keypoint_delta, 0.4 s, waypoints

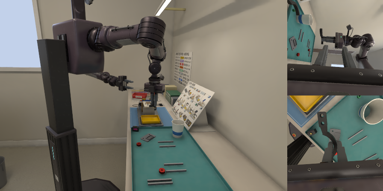R 65 285 883, 0 100 0, 88 0 -47, 9. L -83 220 1109, 74 0 -68, 0 -100 0, 34. Base. Camera 1349, 0 26 97, 100 -2 0

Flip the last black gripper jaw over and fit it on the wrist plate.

R486474560502500486500500514 L500500500500500500500500500 B500500500
